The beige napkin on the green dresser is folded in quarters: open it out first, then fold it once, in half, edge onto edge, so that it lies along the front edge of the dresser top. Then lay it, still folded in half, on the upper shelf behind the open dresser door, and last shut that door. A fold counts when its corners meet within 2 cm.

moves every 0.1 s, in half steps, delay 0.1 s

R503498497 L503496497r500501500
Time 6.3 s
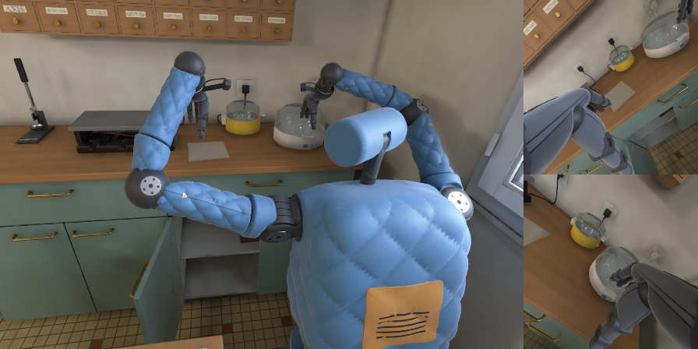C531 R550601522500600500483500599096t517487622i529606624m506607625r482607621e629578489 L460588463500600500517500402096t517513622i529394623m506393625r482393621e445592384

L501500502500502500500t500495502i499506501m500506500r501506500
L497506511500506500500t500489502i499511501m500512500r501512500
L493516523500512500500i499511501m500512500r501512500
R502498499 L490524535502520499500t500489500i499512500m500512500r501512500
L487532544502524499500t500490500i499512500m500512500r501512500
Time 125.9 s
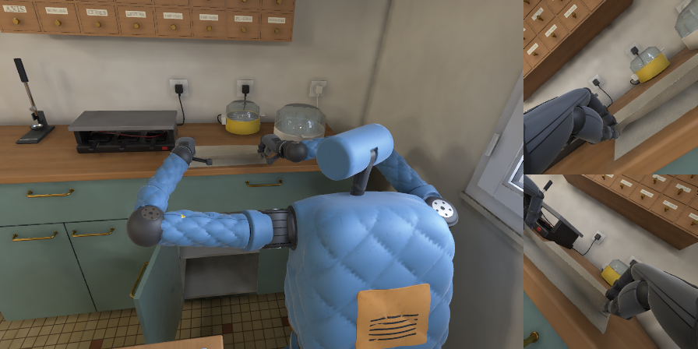C531 R507638522470580551460440570000t517539625i524552625m506549626r487548621e608612501 L438638508490581558514559420000t514460625i524451624m506450626r487452621e442618383

L503500495
hold
R502496499
L502496499
hold
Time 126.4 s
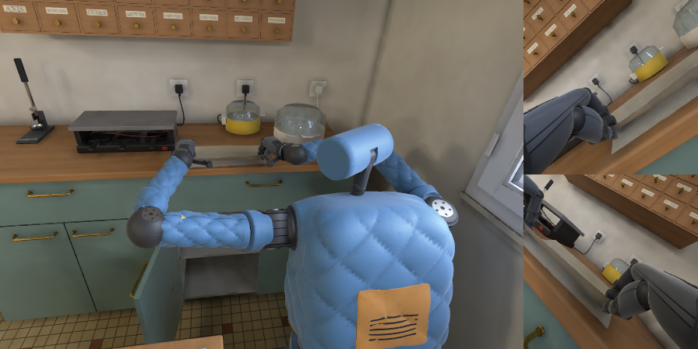C531 R507640521470580551460441570000t517540625i524552625m506549626r487548621e607613501 L438640507490581558514559420000t514460625i524451624m506450626r487452621e443618382

hold
R502496499
hold
R502496499
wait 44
Rt502516494i499490496m500495497r500501500 Lt504484494i499508497m500506497r500499500
R503494497t501504497i500500499m500505499r499509501 L503496495t503495497i500497500m500496498r499490502
R503494495t500487500i502518502m500522502r498525502 L503494495t503513500i502479503m500483500r498476502
R504494492t500477500i502523500m500524500r498524500 L503492495t503522499i502474501m500474499r498474501
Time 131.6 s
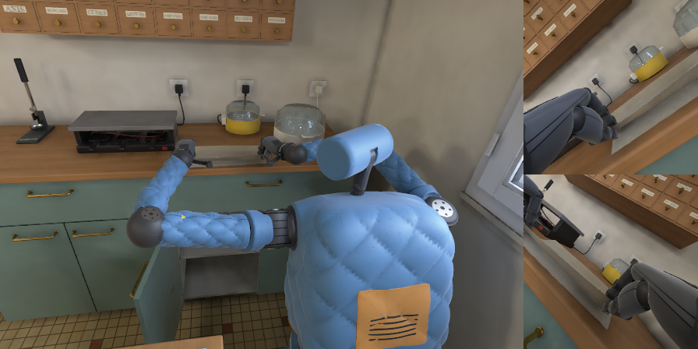C531 R507639521470580551460441570000t517540624i524553626m506550625r487550622e607613501 L438640507490581558514559420000t514461624i524451624m506450626r487450621e443618382

R504494492t500476500 L502492493t502524500i502474500m500477500r498482499
R505492494t500485499i501512498m500511498r499508498 L504494492t500515499r499492498
R505492494r499506499 L504494492i501493498r500496499
R505494494e499496498 L503494495
R505494494r500502500e499496498 L503492495r500498500
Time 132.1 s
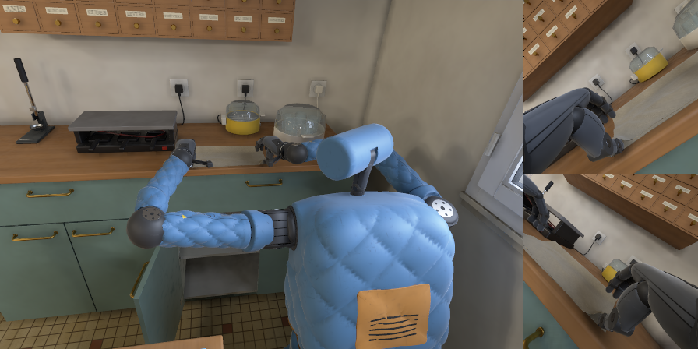C531 R507638520470580551460441570042t517517623i526576625m506576625r485575621e608612501 L438639506490581558514559420043t517483623i526423625m506423625r485425621e443617380

R505492494e499496498 L504490492
R504486492 L504484492
R504478492 L504478492
R504474492497500499500t500501500 L502474493
R505474494495500497500 L502472493496502501500
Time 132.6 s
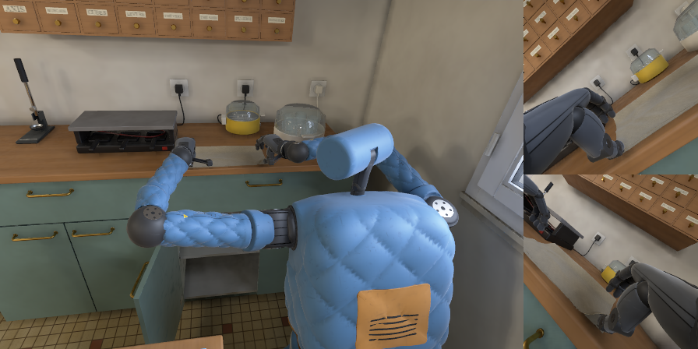C531 R508636519470580551460441570044t517516623i526577625m506577625r485577621e608610500 L439636505490581558514559420045t517484623i526423625m506422625r485423621e444615379

R501474502490502495500e495478489 L503474501487506500500
R497474509482504491500e489466478 L503474510479510498500e489492537
R493474511477506488500e483472478 L504474513474514498500e479506555
R493474511475506487500e478480477 L505474515472516498500e474514565
R493474513475504487500e473480475 L504476513472516498500
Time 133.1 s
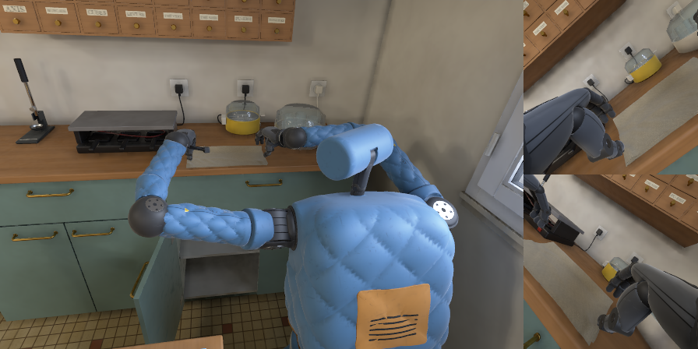C531 R507630520477588541458453578043t517517623i526577625m506577625r485577621e606603496 L439630506494589546509547412045t517484623i526423625m506422625r485423621e443613385

R495476512475504487500e473486475 L501476510474516498500
R497480509480504490500e470494478 L503478510479512498500
R497486505485502492500e473496481 L507484508485510500500
R501488502e482500491 L508488504492506500500
Re493502498
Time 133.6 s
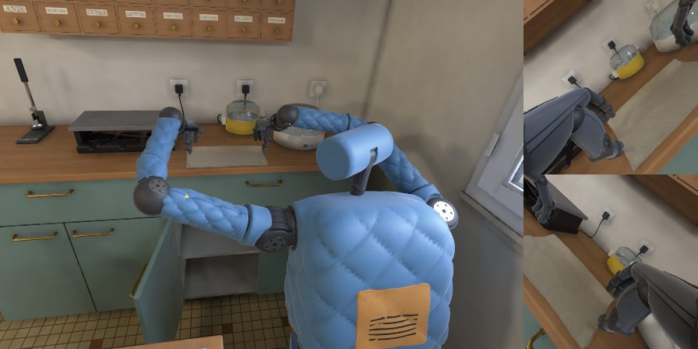C531 R505625522489597522457475587043t517517623i526577625m506577625r485577621e600599489 L440626509501597525497525403045t517484623i526423625m506422625r485423621e442607399

L502496499
hold
R502498499500500500500
R500506500495500497500 L503506501496496499500
R498518501490498495500 L502518506489490499500
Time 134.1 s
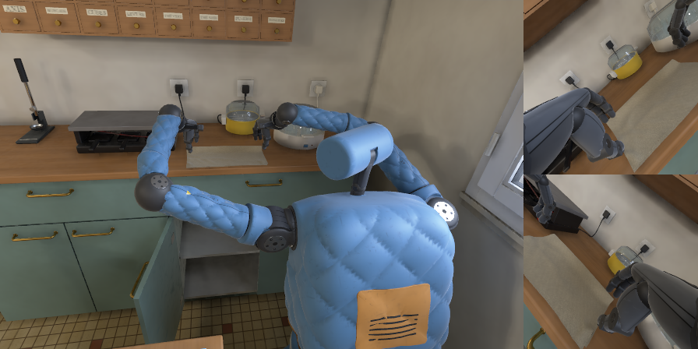C531 R505625522490597521457477587043t517517623i526577625m506577625r485577621e599599489 L440625509501597524497524403045t517484623i526423625m506422625r485423621e442606400

R497534505482494491500 L502532512481484500500
R496544508477492488500 L501542516475480500500
R496548508480494490500 L501546516477482499500
R495546504485494492500 L501544510483486499500
R498536501492496494500 L501534502490492501500
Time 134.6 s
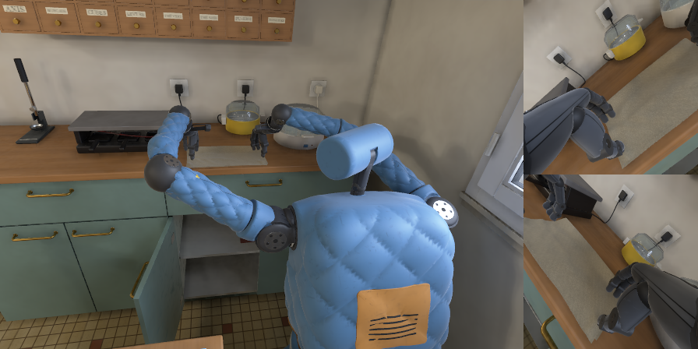C531 R504637524498600504451496587043t517517623i526577625m506577625r485577621e594606490 L439637513500600505512505401045t517484623i526423625m506422625r485423621e447597408

R502524499 L502524499e504496513
R504512499 L503512497e500498508
R504502499
hold
hold
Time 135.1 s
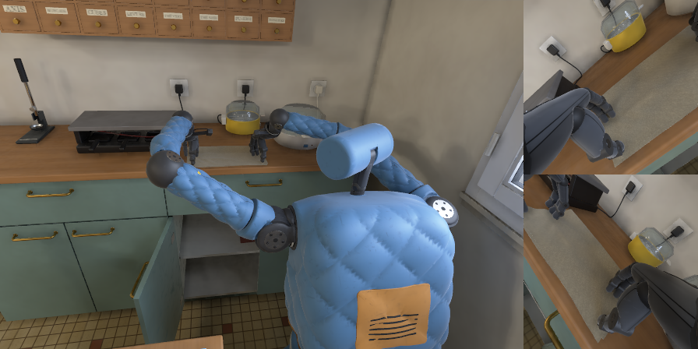C531 R503642524500600502450499587043t517517623i526577625m506577625r485577621e593609490 L439641513499600502514502401045t517484623i526423625m506422625r485423621e447595410

hold
hold
R504498499 L502498499
R503502501 L501500502
R503504501 L503502501
R502504499 L502502499
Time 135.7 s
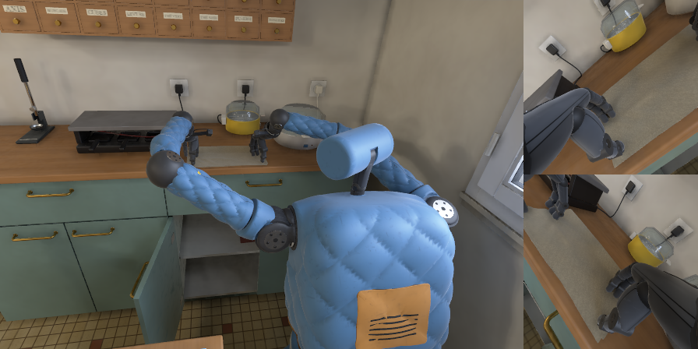C531 R503642524500600502450498587043t517517623i526577625m506577625r485577621e593609491 L439642513499600502514502401045t517484623i526423625m506422625r485423621e447596410

hold
Lt500499501
Rt500500501
hold
Ri500499500m500499500r500499500 Lt500498500i500501500m500502500r500501500
Rt500505500i500495500m500495500r500495500 L503500497t500494500i500505500m500506500r500505500
L503502497
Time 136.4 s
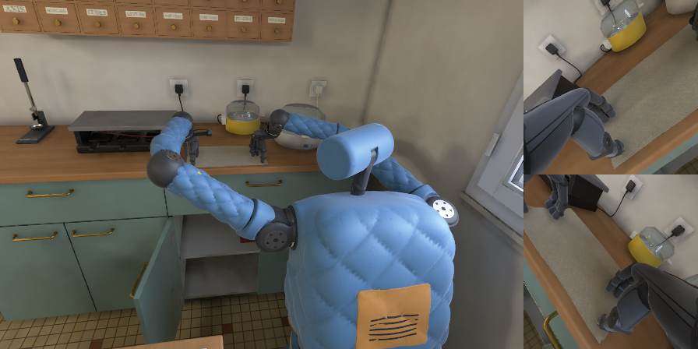C531 R503642525500600501450499587043t517517624i526577625m506577625r485577621e593610491 L439642513499600502514502401044t517483624i526423625m506423625r485423621e447596411

Rt500505500i500495500m500495500r500495500 Li500505500m500506500r500505500
Rt500505500i500495500m500495500r500495500 L502504499t500494500i500505500m500506500r500505500
R502500499t500505500i500495500m500495500r500495500 Lt500494500i500505500m500506500r500505500
Rt500506500i500495500m500495500r500495500 Li500505500m500506500r500505500
Rt500506500i500495500m500495500r500495500 Lt501493500i500505500m500506500r500505500
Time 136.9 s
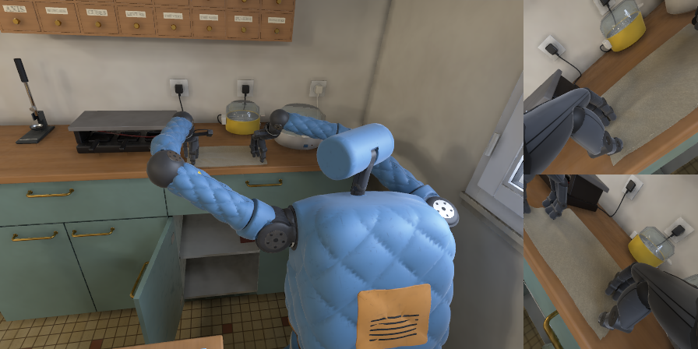C531 R503642524500600501450499587031t517521624i526569625m506569625r485569621e593610491 L439643513499600502514502401030t516478624i526431625m506432625r485431621e447596411

Rt500506500i500495500m500495500r500495500 Lt501493499i500505500m500506499r500505500
Rt500506500i499495500m500495500r500495500 Lt501493499i499505500m500506499r500505500
Rt500506500i499495500m500495500r500495500 L501502497t501493500i499505500m500506500r500505500
Rt501507500i499494500m500495500r500495500 L501502497t500494500i499506500m500505500r500505500
Rt501507500i499494500m500495500r500495500 Lt500495500i499506500m500505500r500505500
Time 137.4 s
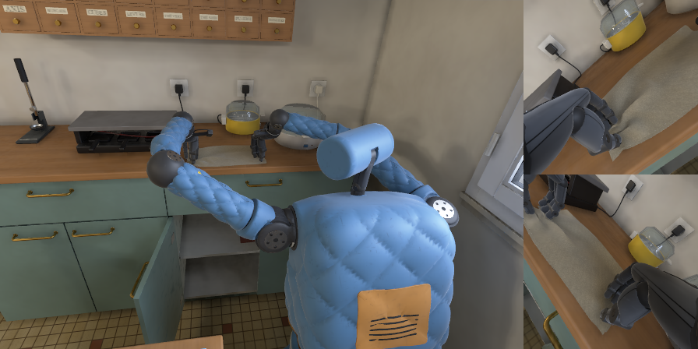C531 R503642524500600501450499587017t516528624i525562625m506561625r486562621e593610491 L439643513499600501514502401015t517471624i525438625m506441624r486438621e447596411

Rt501507500i499494500m500495500r500495500 L502504499t500493500i499506500m500506500r500505500
Rt500507500i499494500m500494500r500495500 Lt500493500i499506500m500505500r500505500
Rt500507500i499494500m500494500r500494500 Lt501493500i499507500m500505500r500505500
Rt500508499i499493499m500494500r501494500 Lt501492499i499507499m500506500r500506500
Rt500508499m500494499r501494500 Lt501491499i499506499r500506500
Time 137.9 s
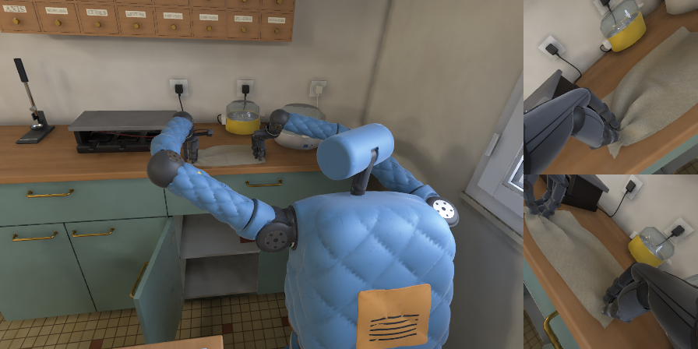C531 R503642524500600502450499587000t517537625i524554625m506553625r487554621e593610491 L439642513499600502514502401001t516465625i524446625m506448625r487446621e447596411

R504500499m500498499r500495500 Lt500493499r500505500
R503500497t501513496i499493498m500496498 L501504497t501490497i500505498m500503498
Rt503521492i499488495m500494497 Lt502482493i499509496m500506496
Rt503525489i499486494m500492496 Lt503475489i499513494m500508495
L501502497t503476490m500508496
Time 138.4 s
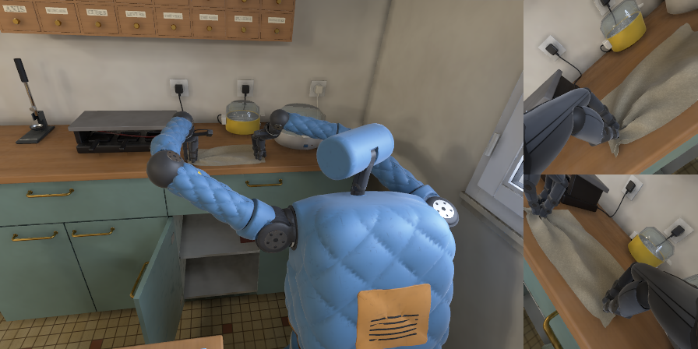C531 R503642524500600502450498587000t516541624i524550625m506551625r487548621e593610491 L439643513499600502514502401000t516461624i524451624m506451625r487452621e447596411

Rt504522490 Li499512495
R504500499
L503502497
Rt504522491
hold
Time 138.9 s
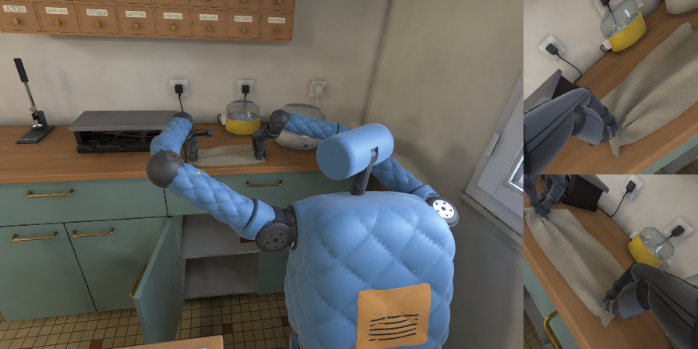C531 R503643524500600502450498587000t515543624i524550625m506551625r487547621e593610491 L439643513499600502514502401000t515457623i524451624m506452625r487452621e447596410

L503504497
hold
R501502497
L501504497
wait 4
R504500499
hold
hold
R501502497
hold
hold
R501496497501500502500 L503498497
R501488497501498504500 L506492498
R503476497504494505500e507488502 L508478498502500499500
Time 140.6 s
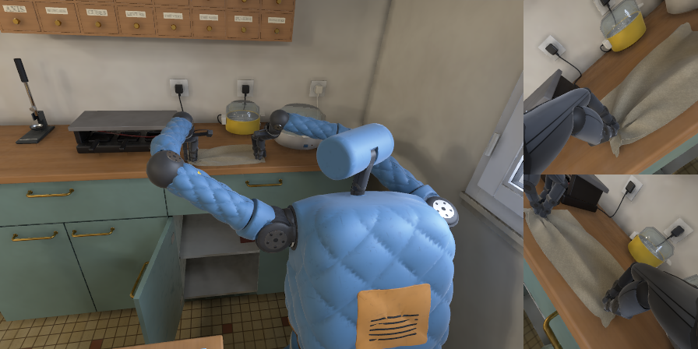C531 R503642524499600502450498587000t515543624i524550625m506551625r487547621e593610491 L439643513499600502514502401000t515457623i524451624m506452625r487452621e447596410

R505464494506492505500e511476495 L509464495e503496503
R506450492508494504500e508474491 L510448493504500501500e506492498
R506444492506494505500e506478492 L508442491507500502500e509488495
R505440490506494506500 L507438489509500501500
R505438490508494506500e504472486 L507438489508500500500
